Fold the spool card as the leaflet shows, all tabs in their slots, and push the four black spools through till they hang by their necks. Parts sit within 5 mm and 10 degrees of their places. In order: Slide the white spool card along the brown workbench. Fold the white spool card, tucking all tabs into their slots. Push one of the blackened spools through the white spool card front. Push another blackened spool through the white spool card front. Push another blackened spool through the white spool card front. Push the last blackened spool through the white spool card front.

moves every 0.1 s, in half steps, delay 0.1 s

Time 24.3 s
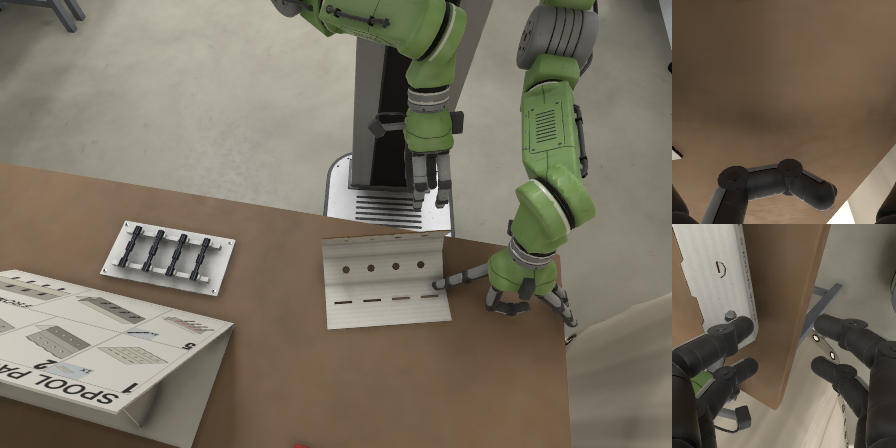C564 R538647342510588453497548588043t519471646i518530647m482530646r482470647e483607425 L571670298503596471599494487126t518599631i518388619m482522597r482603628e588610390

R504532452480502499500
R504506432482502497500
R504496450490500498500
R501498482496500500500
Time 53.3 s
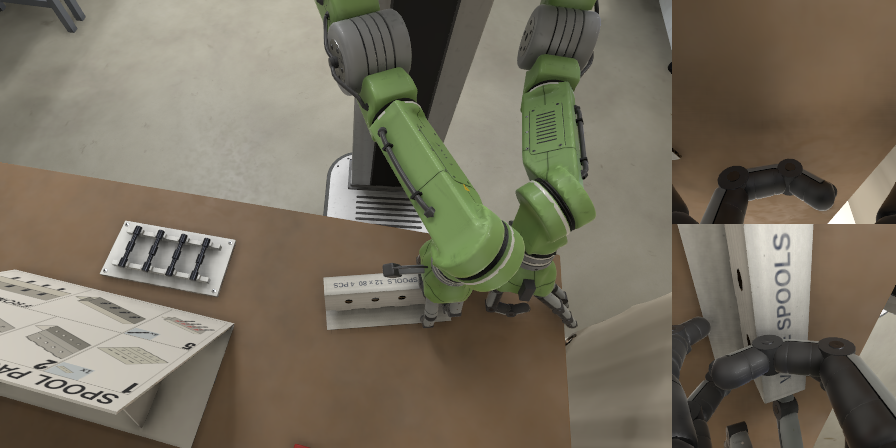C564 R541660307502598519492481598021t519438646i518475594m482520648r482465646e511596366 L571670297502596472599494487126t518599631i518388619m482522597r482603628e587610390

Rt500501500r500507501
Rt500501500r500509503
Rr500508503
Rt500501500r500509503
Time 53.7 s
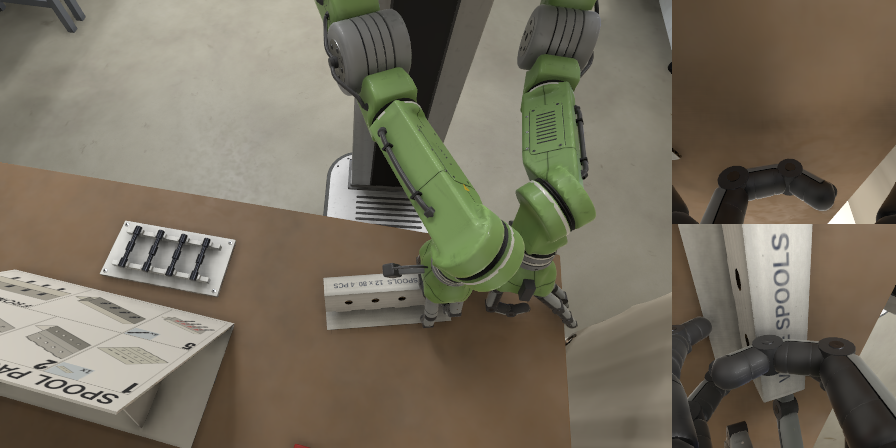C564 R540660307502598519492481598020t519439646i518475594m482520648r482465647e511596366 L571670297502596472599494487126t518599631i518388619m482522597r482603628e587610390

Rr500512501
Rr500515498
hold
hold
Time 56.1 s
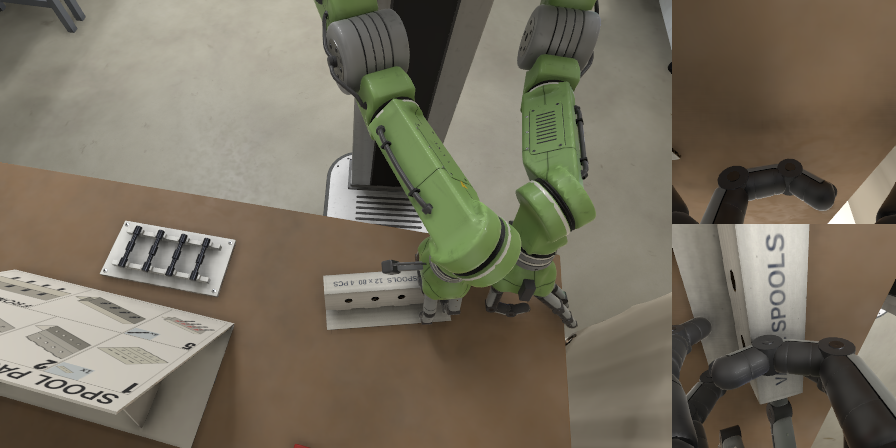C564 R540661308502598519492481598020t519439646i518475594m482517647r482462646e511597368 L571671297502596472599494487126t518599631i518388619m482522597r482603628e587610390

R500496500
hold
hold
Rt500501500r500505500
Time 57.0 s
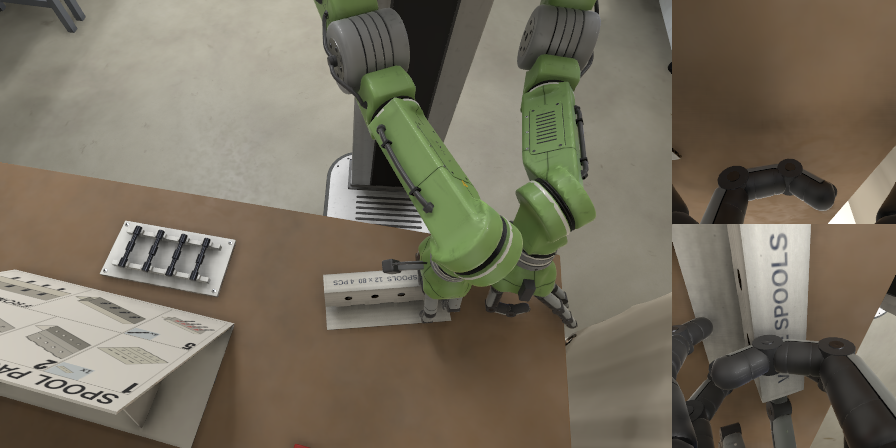C564 R540660308502598519492481598020t519439646i518475594m482518647r482467647e511597368 L571670297502596472599494487126t518599631i518388619m482522597r482603628e587610390

hold
hold
Rt500501500r500492501
Rr500487501
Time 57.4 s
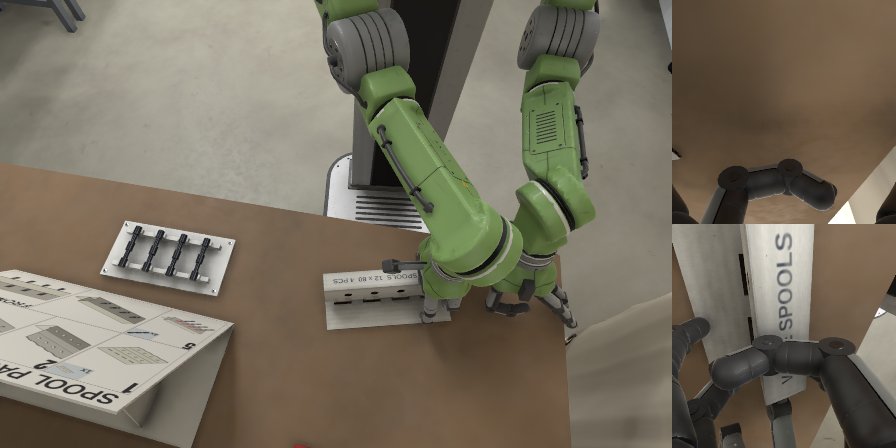C564 R540660308502598519492481598021t519438646i518475594m482519648r482472646e511597368 L571670297502596472599494487126t518599631i518388619m482522597r482603628e587610390

Rr500483501
Rt500501500
Rr500499500
Rt500501500m500495498r500508500
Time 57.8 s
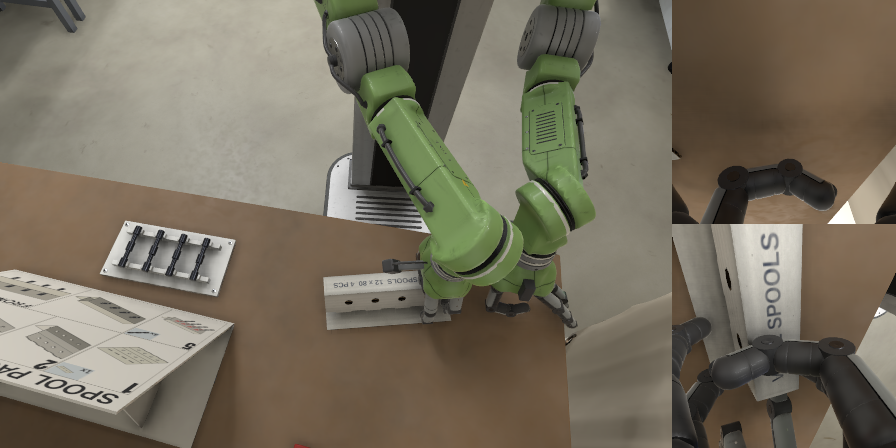C564 R540660308502598519492481598020t519439646i518475594m482515647r482455647e511597368 L571670297502596472599494487126t518599631i518388619m482522597r482603628e587610390

R498502500
R498504500
hold
hold
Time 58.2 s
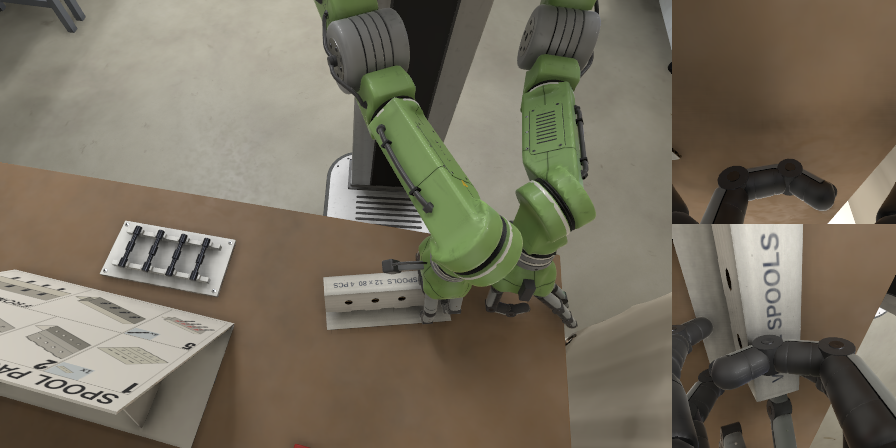C564 R540660308502598519492481598019t519440646i518475594m482516646r482458647e511597368 L571670297502596472599494487126t518599631i518388619m482522597r482603628e587610390

Rr500507499
Rt500501500r500510499
Rr500509499
Rm500494498r500507499
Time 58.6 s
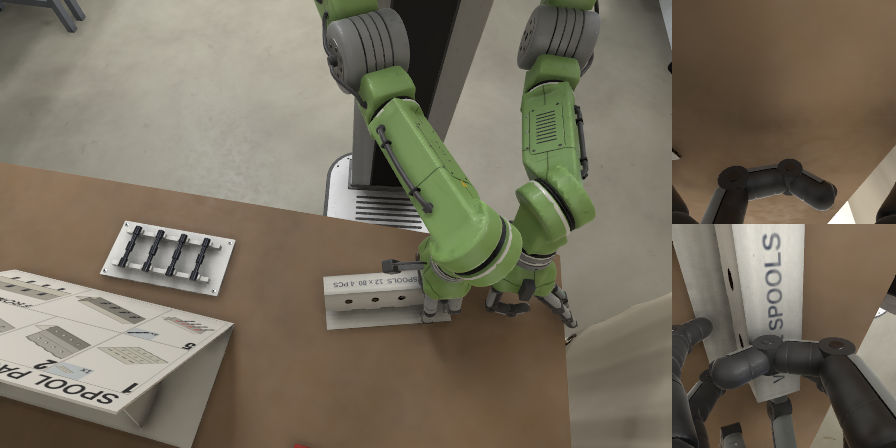C564 R540660308502598519492481598019t519440646i518475594m482516646r482460647e511597368 L571670297502596472599494487126t518599631i518388619m482522597r482603628e587610390

Rt500499500m500493498r500505500
Rt500497500r500504500
hold
hold
hold
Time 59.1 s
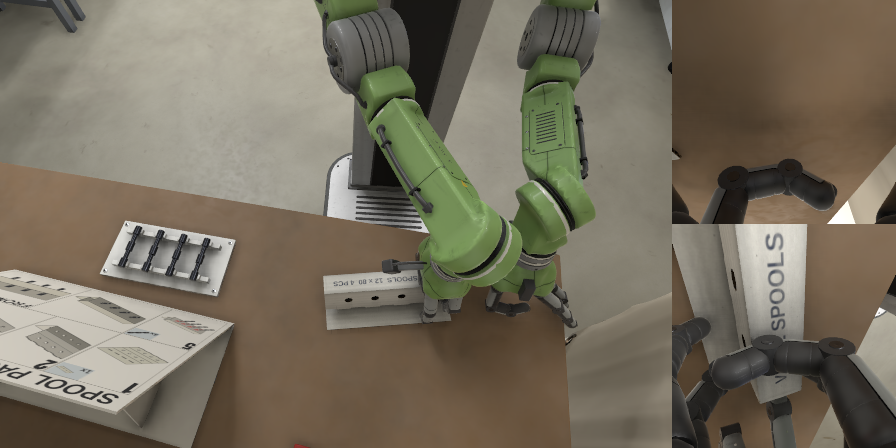C564 R540660308502598519492481598021t519438646i518475594m482517647r482461647e511597368 L571670297502596472599494487126t518599631i518388619m482522597r482603628e587610390

Rr500505500
Rt500501500r500509499
Rr500513499
Rr500516498
Rt500501500r500517498
Rr500515498
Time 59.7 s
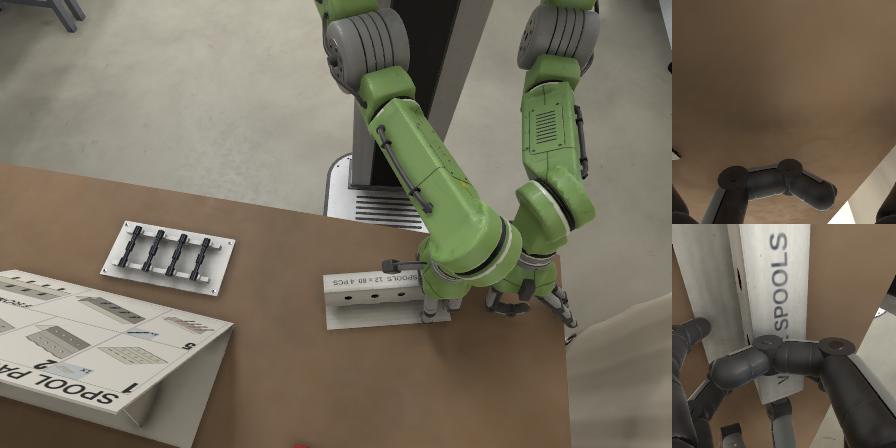C564 R540660308502598519492481598021t519439646i518475594m482518647r482467647e511597368 L571670297502596472599494487126t518599631i518388619m482522597r482603628e587610390

hold
Rr500494500
Rr500489499
Rt500498500r500486498
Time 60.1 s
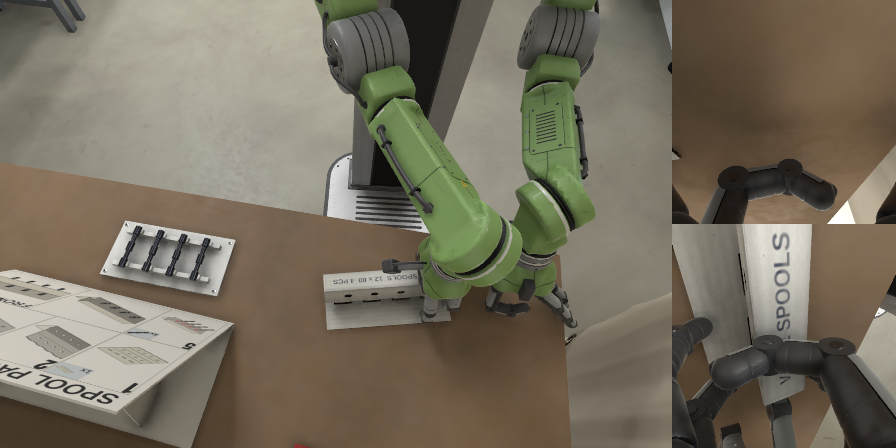C564 R540660308502598519492481598020t519440647i518475594m482518647r482470647e511597368 L571670297502596472599494487126t518599631i518388619m482522597r482603628e587610390

Rr500490498
Rr500499500
Rr500507501
hold
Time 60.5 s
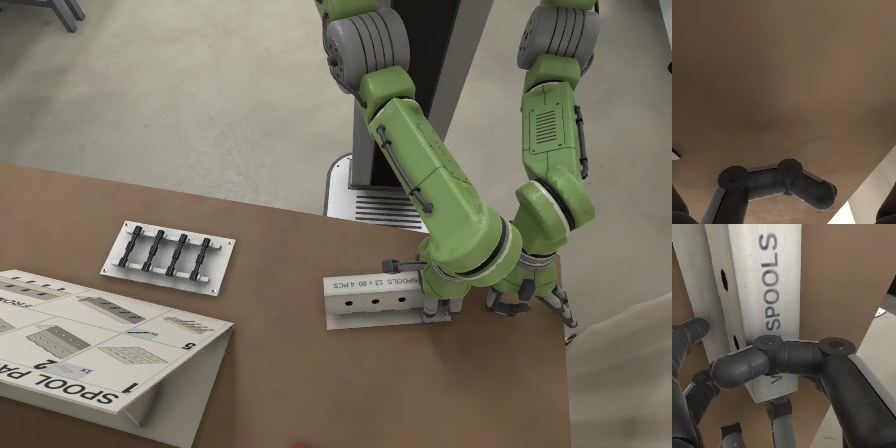C564 R540660308502598519492481598022t519438647i518476594m482515646r482455645e511597368 L571670297502596472599494487126t518599631i518388619m482522597r482603628e587610390

hold
hold
hold
hold
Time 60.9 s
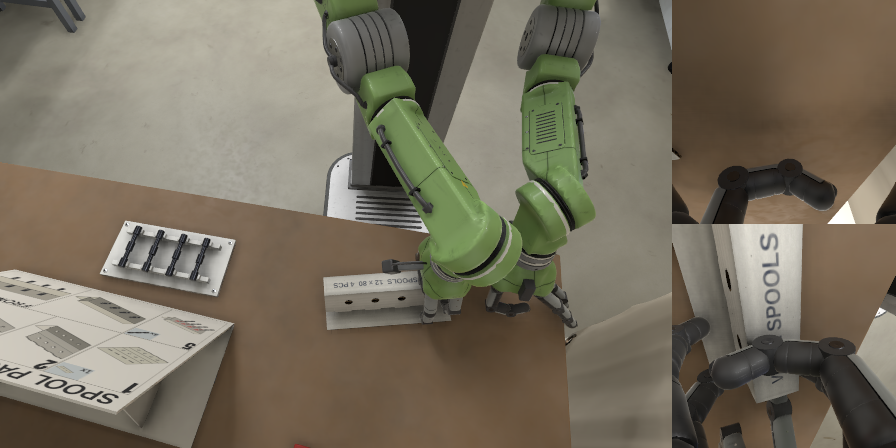C564 R540660308502598519492481598022t519438647i518476594m482515646r482458646e511597368 L571670297502596472599494487126t518599631i518388619m482522597r482603628e587610390

Rt500501500r500510500
Rr500515500
Rt500501500
Rt500501500m500492498r500510500
Rt500501500m500491497r500505500
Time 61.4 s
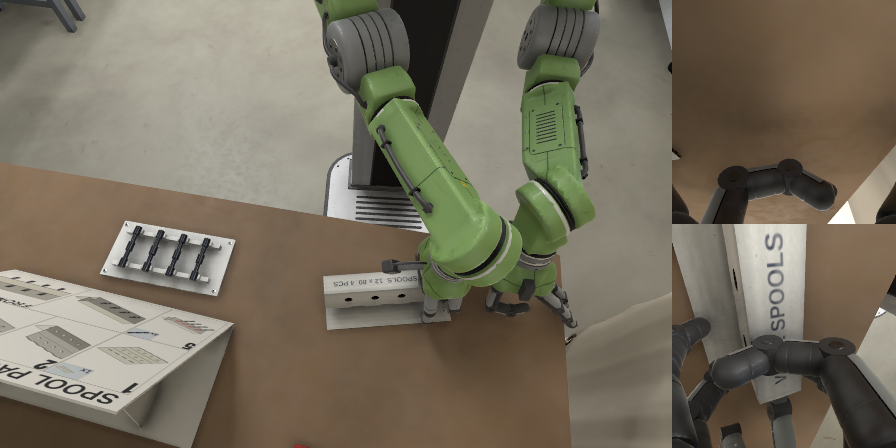C564 R540660308502598519492481598021t519439646i518476594m482517647r482464647e511597368 L571670297502596472599494487126t518599631i518388619m482522597r482603628e587610390

Rm500490497
Rt500501500r500503500
hold
hold
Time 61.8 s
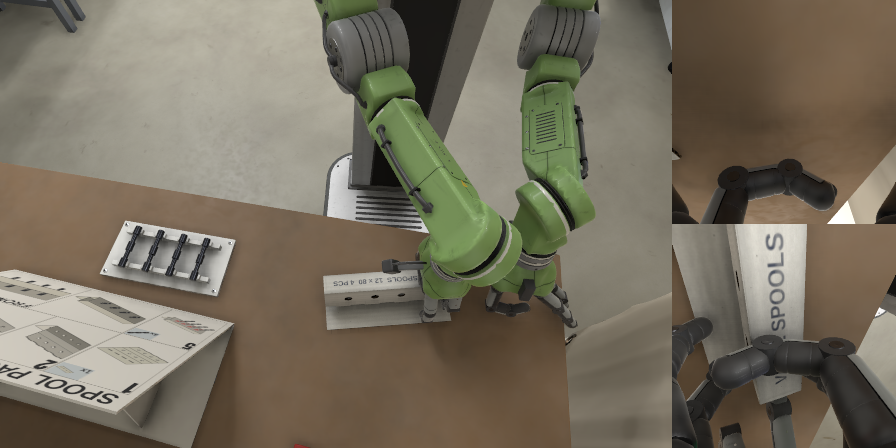C564 R540660308502598519492481598019t519440647i518476594m482516647r482464647e511597368 L571670297502596472599494487126t518599631i518388619m482522597r482603628e587610390

hold
Rt500498500r500506499
Rr500510498
Rt500499500r500514497
Rr500516496
Rr500518496
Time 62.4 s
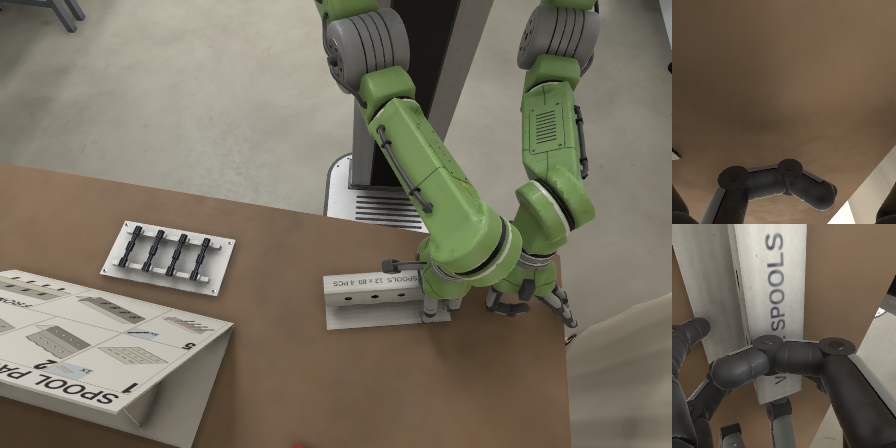C564 R540660308502598519492481598021t519438646i518476594m482516647r482466647e511597368 L571670297502596472599494487126t518599631i518388619m482522597r482603628e587610390

Rt500501500r500517496
hold
hold
hold
